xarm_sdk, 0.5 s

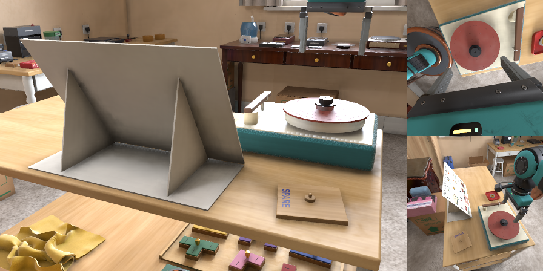R 600 11 230, 0 0 -100, 99 -12 0, 110. Camera 604 861 341, 30 -88 -36, -95 -32 -2
arm.set_servo_cartesian([600.2, 11.2, 230.4, 179.9, 0.2, 83.1])
arm.set_gripper_position(848)

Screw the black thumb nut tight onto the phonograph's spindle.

arm.set_servo_cartesian([600.5, 11.2, 232.1, 180.0, 0.2, 83.1])
